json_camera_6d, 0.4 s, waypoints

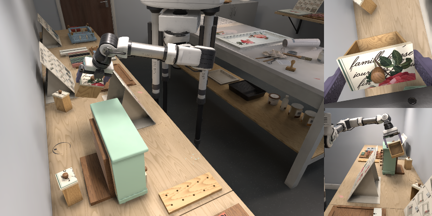R -303 -117 949, -51 48 71, 83 5 56, 100. Base. Camera 718, 0 -83 -55
{"arm": {"position": [-0.303, -0.117, 0.949], "rotation": [-0.239, -0.874, 0.423, 0.826, 0.047, 0.562], "gripper": 0.100}, "base": [0.000, 0.000, 0.000]}

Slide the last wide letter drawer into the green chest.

{"arm": {"position": [-0.182, -0.120, 0.882], "rotation": [-0.309, -0.946, 0.094, 0.561, -0.102, 0.821], "gripper": 0.090}, "base": [0.000, 0.000, 0.000]}
